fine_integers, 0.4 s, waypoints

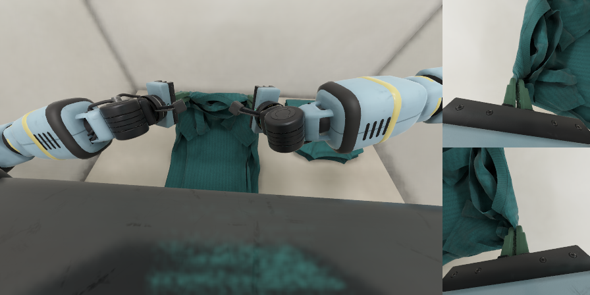R 519 -65 1062, 89 20 -40, 41 0 91, 3. L 519 145 1062, 86 -34 -39, -41 1 -91, 4. Base. Camera 141 5 1373, 53 4 -85, 7 -100 0
51943,-6475,106181,14482,16560,11636,344,51944,14518,106217,-13884,17578,-12882,449,0,0,0

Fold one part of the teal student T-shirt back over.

54218,-6487,103766,15797,16751,9889,0,54186,14472,103896,-15161,18328,-12255,0,5,-4,0
